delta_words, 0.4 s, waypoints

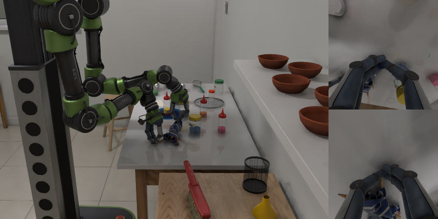R -49 711 1402, 0 100 0, -70 0 71, 0, tips 0 -3 144, 12 6 146, -12 6 146. L 67 673 1558, 0 100 -9, 98 2 18, 0, tips 0 4 142, 12 -3 144, -12 -6 145. Base. Camera 728, 0 37 93, 100 1 0

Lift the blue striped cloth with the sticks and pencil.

R left 4 down 5 near 6 ccw 1t500504499i500497499m500495498 L right 0t500495498i500503499m500507497 B500500500
